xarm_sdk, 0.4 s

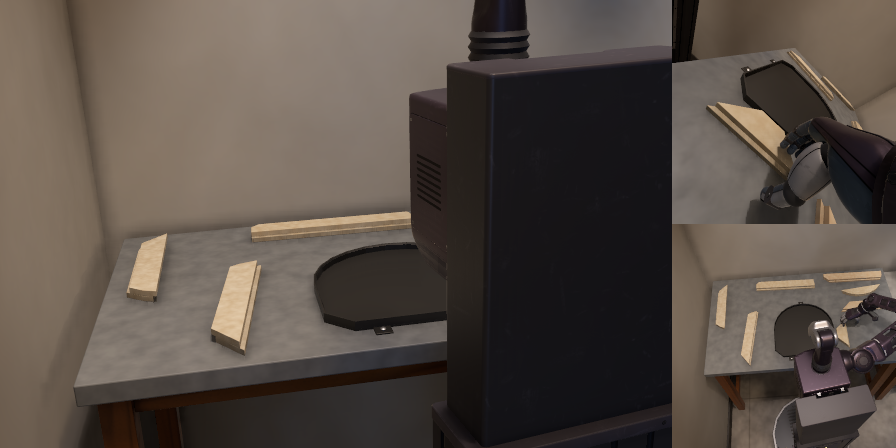R 398 -287 43, 0 -1 -100, 13 99 -1, 53, tips 13 7 104, 18 72 106, 3 72 105, -10 73 102, -23 74 92. Base. Camera -690 406 527, 91 -26 -32, -29 -96 -5
arm.set_servo_cartesian([397.9, -287.1, 42.9, -179.7, 0.1, 172.4])
arm.set_gripper_position(556)
arm.move_thumb(12.7, 6.9, 104.2)
arm.move_index(17.6, 72.3, 105.6)
arm.move_middle(3.5, 72.2, 105.3)
arm.move_ring(-10.4, 73.2, 102.2)
arm.move_little(-23.1, 74.3, 91.9)
base.move(0.0, 0.0, 0.0)

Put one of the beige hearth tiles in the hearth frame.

arm.set_servo_cartesian([395.9, -283.7, 43.4, -179.7, 0.1, 172.1])
arm.set_gripper_position(647)
arm.move_thumb(12.6, 2.0, 104.1)
arm.move_index(17.6, 76.7, 105.6)
arm.move_middle(3.5, 76.4, 105.3)
arm.move_ring(-10.4, 77.2, 102.2)
arm.move_little(-22.8, 77.9, 90.3)
